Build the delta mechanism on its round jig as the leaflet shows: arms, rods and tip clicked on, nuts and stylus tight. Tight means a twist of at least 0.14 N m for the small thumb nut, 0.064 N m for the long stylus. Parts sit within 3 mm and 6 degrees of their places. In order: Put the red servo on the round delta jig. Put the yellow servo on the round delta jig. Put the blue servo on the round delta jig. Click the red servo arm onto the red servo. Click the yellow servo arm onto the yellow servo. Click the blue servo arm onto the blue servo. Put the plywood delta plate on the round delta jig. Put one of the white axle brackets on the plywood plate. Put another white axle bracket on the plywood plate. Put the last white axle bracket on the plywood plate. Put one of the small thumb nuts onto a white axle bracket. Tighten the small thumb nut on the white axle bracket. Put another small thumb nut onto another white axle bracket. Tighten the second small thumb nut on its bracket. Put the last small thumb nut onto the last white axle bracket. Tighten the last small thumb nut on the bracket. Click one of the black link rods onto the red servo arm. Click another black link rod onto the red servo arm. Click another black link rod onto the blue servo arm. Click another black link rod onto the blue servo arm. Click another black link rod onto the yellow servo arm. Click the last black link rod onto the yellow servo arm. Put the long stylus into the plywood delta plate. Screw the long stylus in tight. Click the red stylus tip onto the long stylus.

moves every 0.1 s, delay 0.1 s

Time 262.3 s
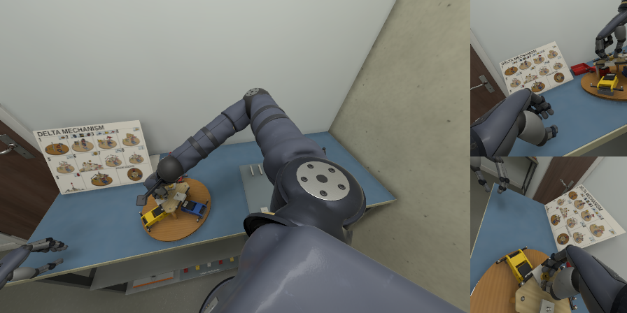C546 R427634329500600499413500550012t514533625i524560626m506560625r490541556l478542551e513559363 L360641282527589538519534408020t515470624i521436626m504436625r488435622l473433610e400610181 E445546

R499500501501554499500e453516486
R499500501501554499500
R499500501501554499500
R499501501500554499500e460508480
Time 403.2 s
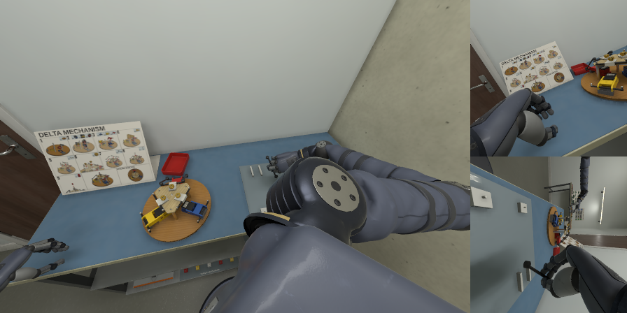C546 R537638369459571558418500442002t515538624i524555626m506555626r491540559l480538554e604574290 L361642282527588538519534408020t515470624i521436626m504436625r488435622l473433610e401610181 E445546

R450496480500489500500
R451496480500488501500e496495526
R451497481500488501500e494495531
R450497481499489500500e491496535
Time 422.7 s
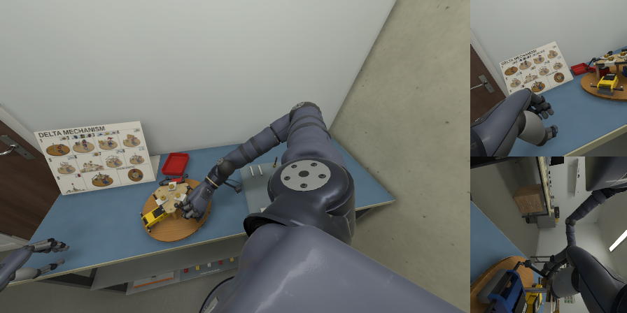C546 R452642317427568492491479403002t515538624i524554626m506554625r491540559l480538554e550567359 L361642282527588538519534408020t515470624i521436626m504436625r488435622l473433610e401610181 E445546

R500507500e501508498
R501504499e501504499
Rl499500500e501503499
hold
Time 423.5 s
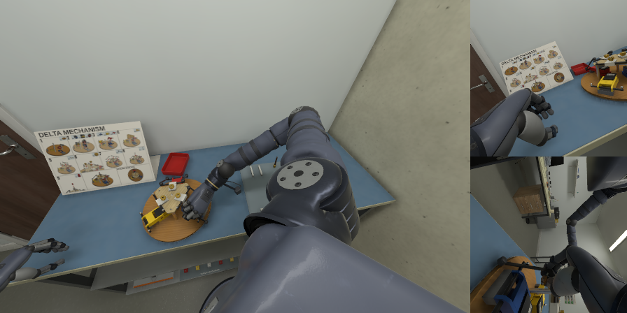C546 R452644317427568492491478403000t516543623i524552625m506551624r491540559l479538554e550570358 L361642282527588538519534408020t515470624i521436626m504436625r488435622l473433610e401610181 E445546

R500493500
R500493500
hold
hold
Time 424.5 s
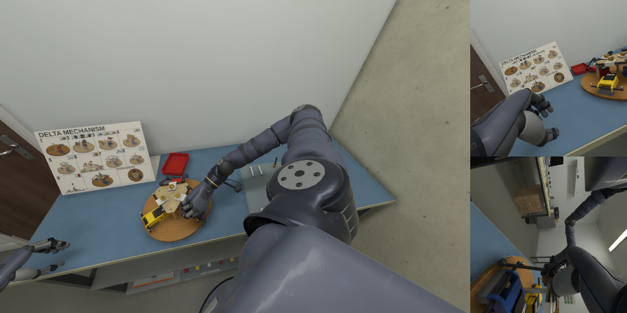C546 R452641317427568492491479403000t516543623i524552625m506551624r491540559l479538554e551569358 L361642282527588538519534408039t515480626i522423628m504428627r488442617l473437608e401610181 E445546

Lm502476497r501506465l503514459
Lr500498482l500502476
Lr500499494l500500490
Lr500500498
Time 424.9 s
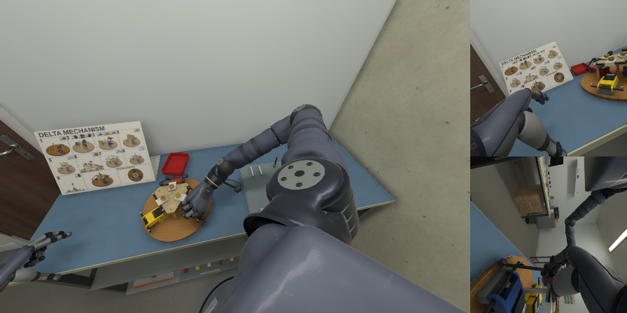C546 R452641317427568492491479403000t516543623i524552625m506551624r491540559l479538554e551569358 L361642282527588538519534408096t515511623i524395625m506394626r490460571l479462564e401610181 E445546

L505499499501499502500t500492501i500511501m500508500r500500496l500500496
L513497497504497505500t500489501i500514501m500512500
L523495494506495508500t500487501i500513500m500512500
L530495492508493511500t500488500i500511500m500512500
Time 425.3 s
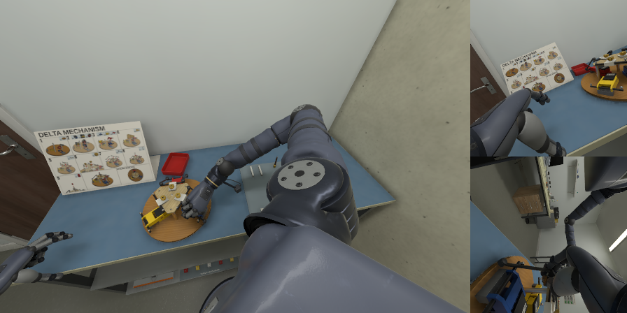C546 R452641317427568492491478403000t516543623i524552625m506551624r491540559l479538554e552569358 L363641281523588541520537409088t515505624i524404626m507400625r490460567l478461560e403612177 E445546

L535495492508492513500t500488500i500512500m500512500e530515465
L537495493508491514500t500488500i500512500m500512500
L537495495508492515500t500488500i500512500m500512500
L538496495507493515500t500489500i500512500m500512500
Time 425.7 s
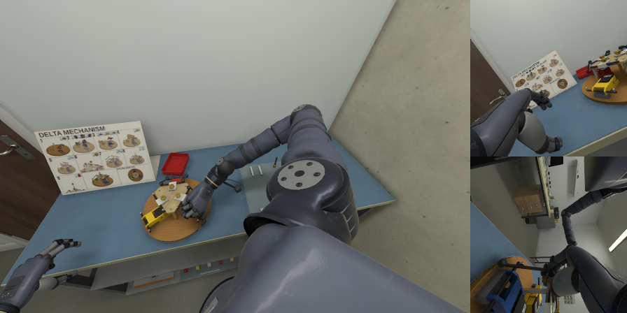C546 R452641317427568492491479403000t516543623i524552625m506551624r491540559l479538554e551569358 L376639279501585552522551417058t515490624i524419625m507415625r490460566l478461560e415618163 E445546

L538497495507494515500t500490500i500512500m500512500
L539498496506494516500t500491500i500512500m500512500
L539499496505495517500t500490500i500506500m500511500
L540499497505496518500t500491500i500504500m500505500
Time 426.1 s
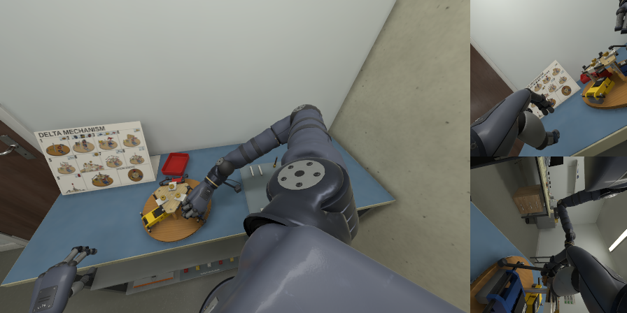C546 R452641317427568492491478403000t516543623i524552625m506551624r491540559l479538554e551569358 L392637277476577559516563424031t515478625i524433626m507430625r490460566l478461560e436626157 E445546

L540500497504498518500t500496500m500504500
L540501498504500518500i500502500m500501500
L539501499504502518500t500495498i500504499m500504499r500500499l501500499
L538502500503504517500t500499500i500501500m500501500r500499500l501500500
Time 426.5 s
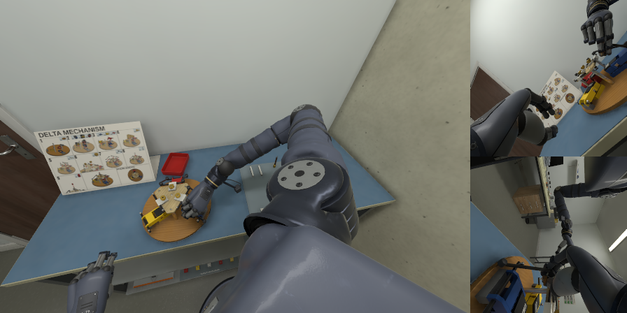C546 R452641317427568492491478403000t516543623i524552625m506551624r491540559l479538554e551569358 L408636276455563563500571429019t515471625i524437626m507437625r490460566l478461560e459629155 E445546

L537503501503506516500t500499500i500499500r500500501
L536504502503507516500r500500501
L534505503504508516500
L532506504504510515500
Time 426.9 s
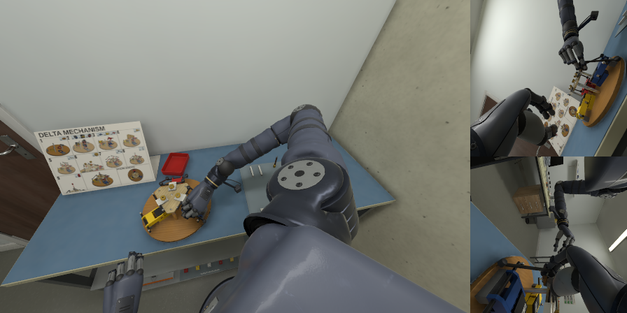C546 R452641317427568492491478403000t516543623i524552625m506551624r491540559l479538554e551569358 L425636277446547569477571434016t515469624i524438625m507438625r490460566l479461560e465627150 E445546

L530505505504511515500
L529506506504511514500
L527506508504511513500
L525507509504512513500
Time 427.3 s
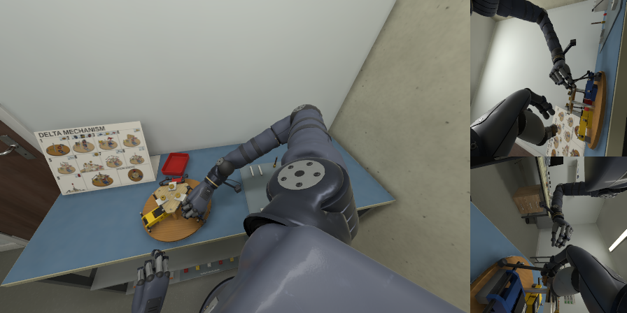C546 R452641317427568492491479403000t516543623i524552625m506551624r491540559l479538554e551569358 L438638279448530580452567443017t515469624i524438625m507438625r490460566l479461560e459626149 E445546

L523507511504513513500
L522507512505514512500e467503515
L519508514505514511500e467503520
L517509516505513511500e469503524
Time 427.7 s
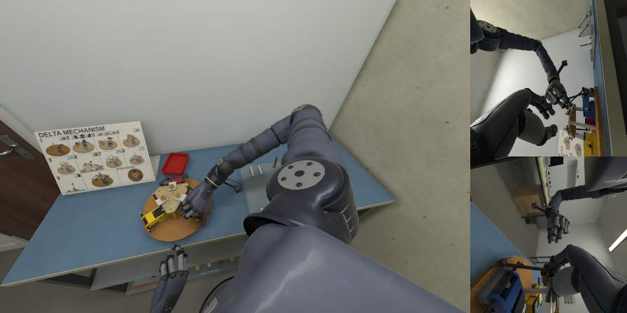C546 R452641317427568492491479403000t516543623i524552625m506551624r491540559l479538554e551569358 L449640284459515590430558459017t515469624i524438625m507438625r490460566l479461560e448628153 E445546

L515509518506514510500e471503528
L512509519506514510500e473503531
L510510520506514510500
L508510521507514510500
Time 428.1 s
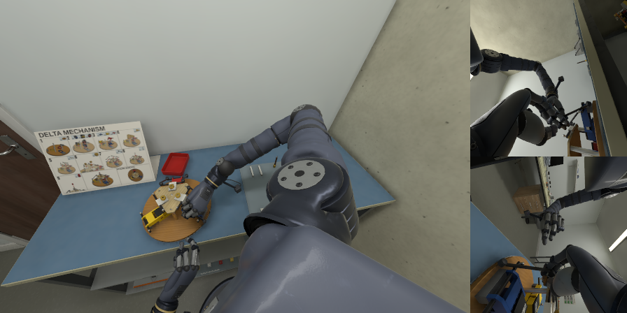C546 R452641317427568492491479403000t516543623i524552625m506551624r491540559l479538554e551569358 L457644292477502597415548479017t515469624i524438625m507438625r490460566l479461560e436629165 E445546

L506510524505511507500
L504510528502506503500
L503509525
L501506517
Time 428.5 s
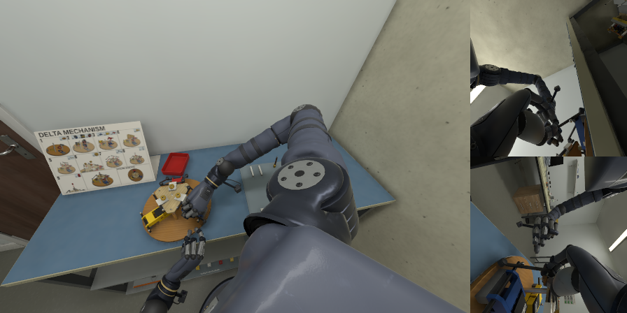C546 R452641317427568492491479403000t516543623i524552625m506551624r491540559l479538554e552569358 L460648302492492599409540496017t515469624i524438625m507438625r490460566l479461560e431630181 E445546

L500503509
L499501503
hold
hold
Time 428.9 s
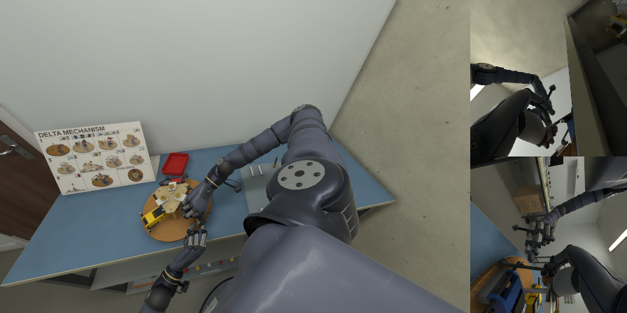C546 R452641317427568492491479403000t516543623i524552625m506551624r491540559l479538554e551569358 L460650307493493599409540496017t515469624i524438625m507438625r490460566l479461560e431631186 E445546

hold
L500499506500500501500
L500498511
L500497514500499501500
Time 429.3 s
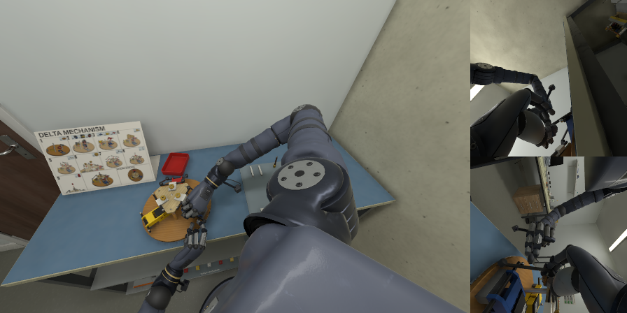C546 R452641317427568492491479403000t516543623i524552625m506551624r491540559l479538554e551569358 L460650309493493599408540496017t515469624i524438625m507438625r490460566l479461560e431631187 E445546

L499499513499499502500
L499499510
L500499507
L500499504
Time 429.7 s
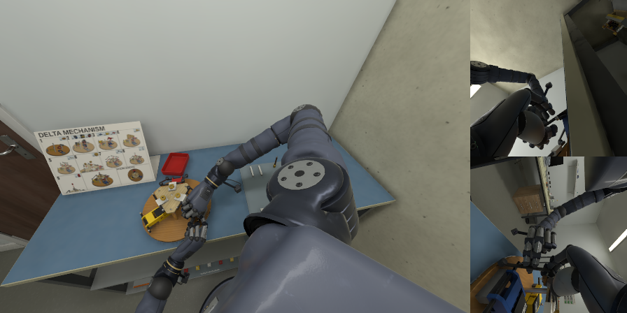C546 R452641317427568492491478403000t516543623i524552625m506551624r491540559l479538554e551569358 L460649314492493599408538495017t515469624i524438625m507438625r490460566l479461560e431631191 E445546

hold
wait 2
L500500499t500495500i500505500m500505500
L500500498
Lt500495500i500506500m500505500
